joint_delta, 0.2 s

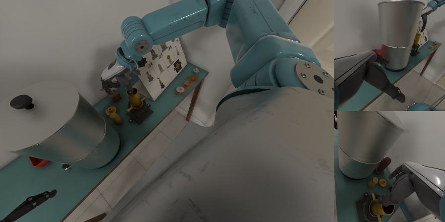R joints 112 59 -109 124 74 -47 37, 466 -166 217, -5 5 -100, 80 60 -1, 44, tips 15 7 125, 15 89 126, 6 44 74. L joints -25 56 15 137 86 -51 16, 313 205 152, -22 -63 -75, -94 33 0, 96, tips 15 12 123, 21 -106 124, 4 -106 125. Torso joints 269. Base. Camera 129 -52 569, 35 -40 -85, -76 -65 0

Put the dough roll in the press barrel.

R455441505408598558353496t500504500i500497500m500500500 L502500497498499501499500 B500500500
